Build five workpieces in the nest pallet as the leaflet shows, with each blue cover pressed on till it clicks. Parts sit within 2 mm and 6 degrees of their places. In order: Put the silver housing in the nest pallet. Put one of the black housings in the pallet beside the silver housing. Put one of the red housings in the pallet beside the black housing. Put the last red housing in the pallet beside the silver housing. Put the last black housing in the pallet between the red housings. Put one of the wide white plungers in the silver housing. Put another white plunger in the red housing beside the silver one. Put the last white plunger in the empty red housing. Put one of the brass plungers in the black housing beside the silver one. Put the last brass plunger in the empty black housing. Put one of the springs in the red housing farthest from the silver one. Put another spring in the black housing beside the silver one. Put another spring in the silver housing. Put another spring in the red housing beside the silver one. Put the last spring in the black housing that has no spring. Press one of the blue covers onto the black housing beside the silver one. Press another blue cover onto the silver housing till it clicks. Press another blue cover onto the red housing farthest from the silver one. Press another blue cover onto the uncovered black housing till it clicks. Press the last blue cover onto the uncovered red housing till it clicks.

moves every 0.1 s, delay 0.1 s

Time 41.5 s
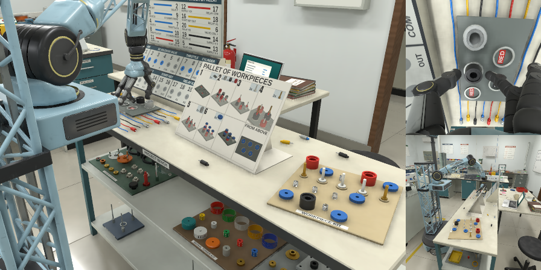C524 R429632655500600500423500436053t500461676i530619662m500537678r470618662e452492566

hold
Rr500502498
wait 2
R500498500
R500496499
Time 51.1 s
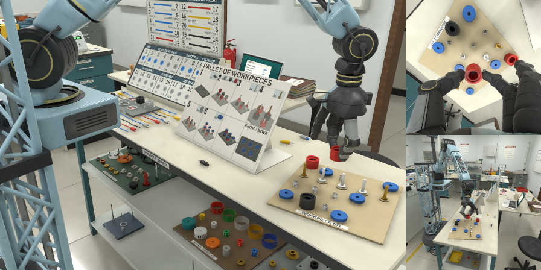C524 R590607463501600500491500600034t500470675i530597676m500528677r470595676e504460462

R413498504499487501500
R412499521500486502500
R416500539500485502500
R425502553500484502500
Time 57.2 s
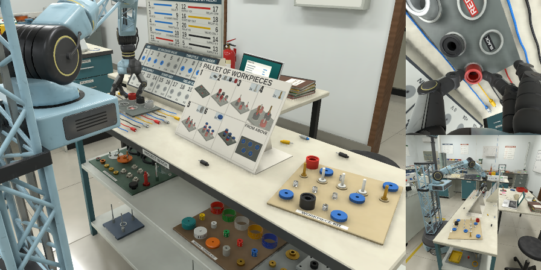C524 R416632669499600500400499490034t500470675i530595676m500528677r470595676e438500574

Rt500499500
Rt500499500m500501499
Rt500498500m500502500
Rt500493500i500506497m500506500r500507497
Rt500491500i500515491m500508500r500516491
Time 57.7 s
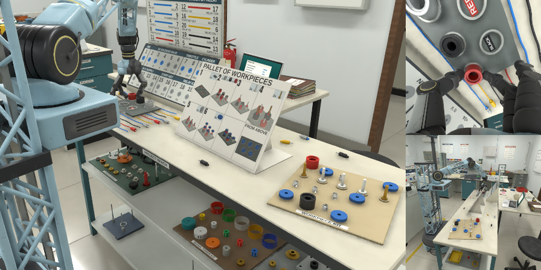C524 R416632669499600500400500490038t500468675i530597676m500530677r470595676e438500574

Rt500493500i500521487m500506500r500517491
Ri500519487r500516490
Ri500513490m500501501r500514490
Ri500507494r500512491
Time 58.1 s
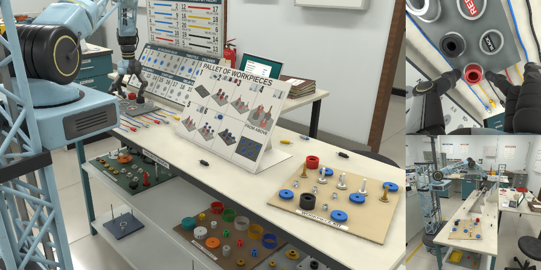C524 R416632669500600500400500490053t500461675i530616664m500537677r470612667e438500574

Rr500509493
Ri500505496
Ri500505496
hold
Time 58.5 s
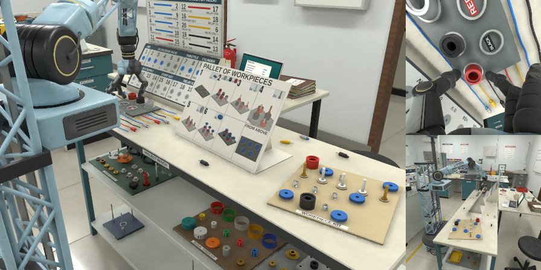C524 R416632669500600500400500490054t500460675i530621661m500538678r470624658e438500574

hold
R500497500
R500493499i500502498
R500487499
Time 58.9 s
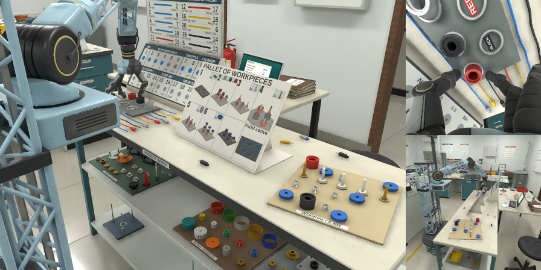C524 R416632669500600500400500490054t500460675i530623659m500538678r470625657e438500574

R500481499
R500473499
R500467496
R502463485500502500500
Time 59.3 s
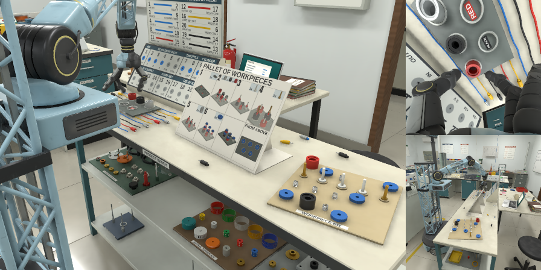C524 R416625669500600500400500490054t500460675i530623659m500538678r470624657e438495572

R505463472500506500500
R511473456499513500500
R516487443499521500500
R518498432499527500500
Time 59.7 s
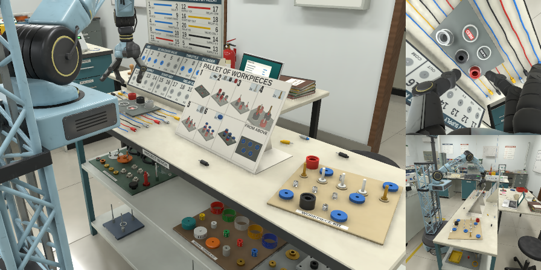C524 R419610655500600501400500503054t500460675i530623659m500538678r470625657e440478563

R517500425499530500500
R517498420499533500500
R518495417499535501500
R520495414499538501500
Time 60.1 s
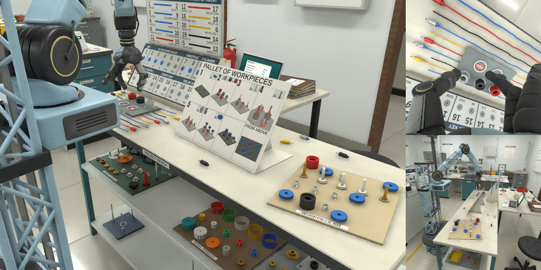C524 R427610623500600501412500547054t500460675i530623659m500538678r470625657e439458547

R523496411498540501500
R527497411498542500500
R532497413498544500500
R535497415499545500500
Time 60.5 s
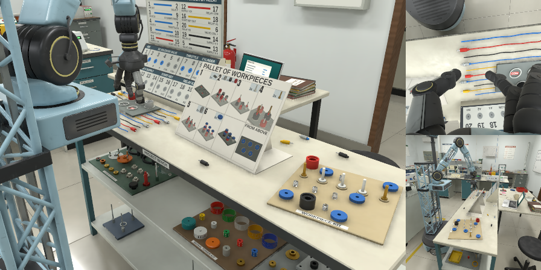C524 R435608591500600501446499584054t500460675i530623659m500538678r470625657e435441528

R536498417499546501500
R539498418499546501500
R543498417498545500500
R546499422498542500500
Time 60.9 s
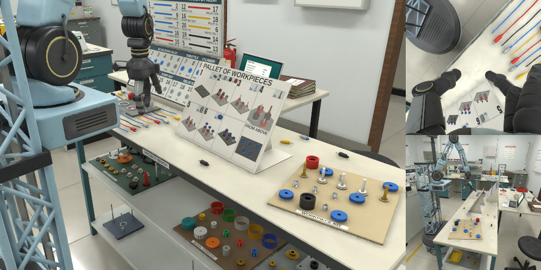C524 R452607552500600502519498598054t500460675i530623659m500538678r470625657e436432511

R547500432498539500500e514494476
R551501439498537500500e516498483
R556501440498536500500e516501490
R559501438499536500500e516503496
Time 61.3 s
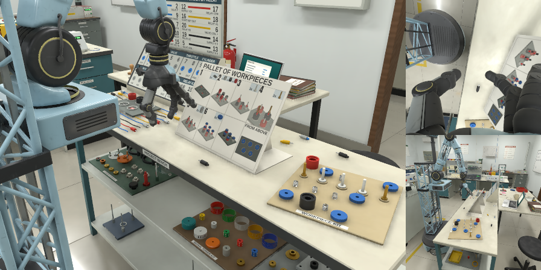C524 R472607523499600501569500572054t500460675i530623659m500538678r470624657e443428499

R559501442499533499500e520506498
R559502447499530499500e526508496
R560501446499527499500e531509492
R562499441499525499500
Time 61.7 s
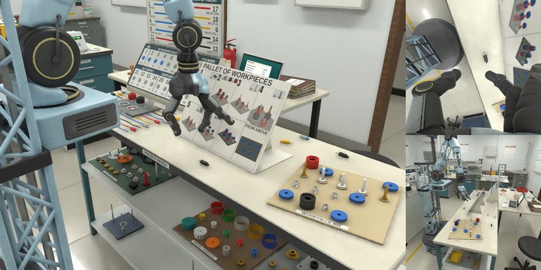C524 R496607499499600501595500532054t500460675i530623659m500538678r470624657e452430495

R565497438499522499500
R569497438499517499500
R574498443499510500500
R577499450499504500500
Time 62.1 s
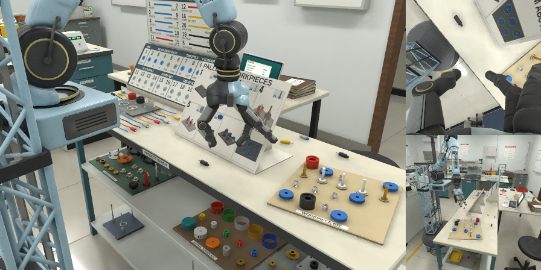C524 R523606474500600501600500503054t500460675i530623659m500538678r470624657e467435488

R581501466499501499500
R585504486
R582505511e539536517
R572504535
